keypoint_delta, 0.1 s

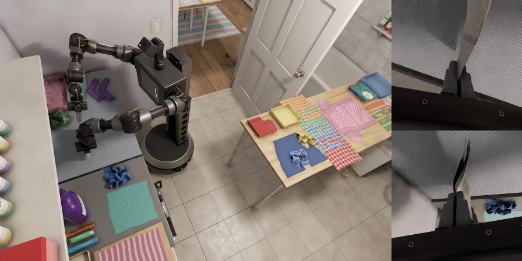R -644 1225 861, 1 84 -54, 93 20 32, 2. L -571 1287 668, -29 95 5, 86 24 44, 2. Base. Camera 2238, 8 83 56, 100 -9 0

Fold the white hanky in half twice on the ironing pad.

R491526496508490484515492489 L489497492522504478513504477 B500500500
